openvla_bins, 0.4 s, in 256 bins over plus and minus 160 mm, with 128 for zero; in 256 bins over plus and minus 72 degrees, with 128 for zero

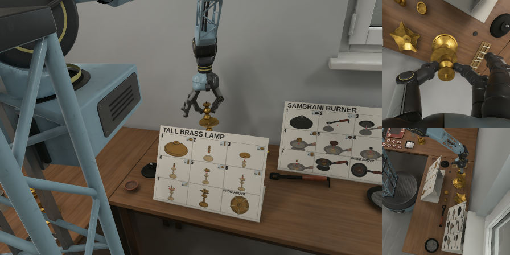R 70 -83 1245, 7 86 50, -100 7 3, 29, tips 0 -27 175, 30 95 176, 0 25 177, -30 105 172. Camera 805, -7 -86 -50

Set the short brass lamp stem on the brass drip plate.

131 125 135 126 103 114 24 128 128 128 128 128 128 128 128 128 128 128 128
